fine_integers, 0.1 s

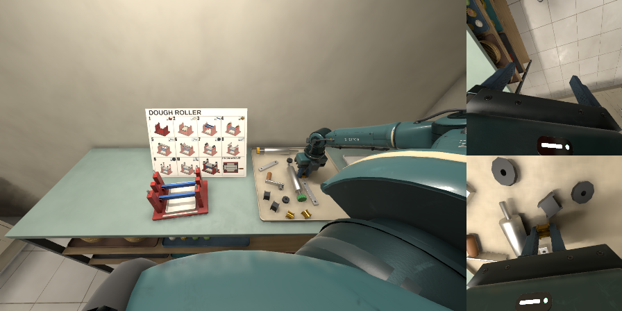R 326 -549 17, 1 0 -100, -45 -89 -1, 22. L 275 419 253, 0 0 -100, -50 87 0, 110. Base. Head -31 43. Camera 100 -43 564, 62 -38 -69, -52 -86 0
32581,-54887,1656,-30534,7217,-100,2249,27468,41943,25289,-8144,30312,-41,11000,0,0,0,-5422,7553

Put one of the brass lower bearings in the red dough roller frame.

32718,-54853,4756,-30535,7217,-97,0,27443,41927,25295,-8145,30311,-41,11000,-6,-8,-1,-5414,7553
